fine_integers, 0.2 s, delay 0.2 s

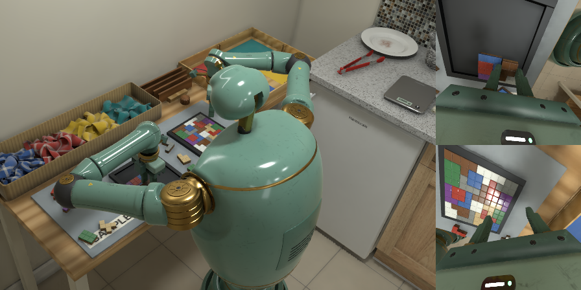R 499 -320 93, 0 0 -100, 61 -79 0, 72. L 396 95 50, -1 0 -100, -100 0 1, 31. Base. Camera -439 812 1215, 46 -59 -67, -73 -67 9
49898,-32000,9258,29731,10145,-48,7186,39576,9490,5028,22180,-22231,-113,3091,0,0,0

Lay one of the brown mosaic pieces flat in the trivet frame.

49894,-31979,9270,29729,10145,-47,7186,39582,9559,4252,22173,-22235,-111,2802,19,16,-3
